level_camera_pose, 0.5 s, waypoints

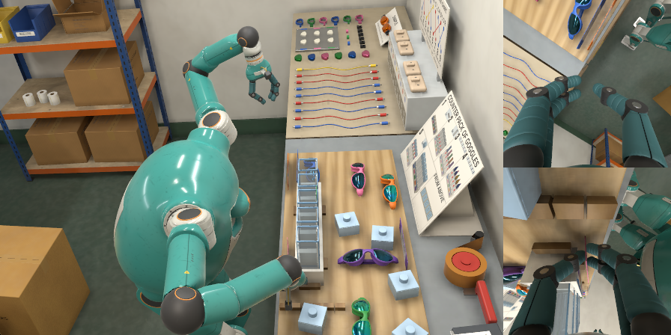R -19 1179 1000, 0 85 53, -100 -1 1, 0, tips 0 -9 145, 12 6 147, -12 6 147. L -47 952 1646, 18 98 -1, -89 16 -42, 16, tips 0 17 145, 12 -16 146, -12 -16 147. Base. Camera 1220, -6 60 79, 99 11 0
R495795500500585553400499501000t500500500i500500500m500500500 L488738661518598499411516458016t500500500i500500500m500500500 B500500500

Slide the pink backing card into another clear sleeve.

R496772501501584554400500502001t500512494i500491495m500491495 L488738661518598498410516458016i500501500
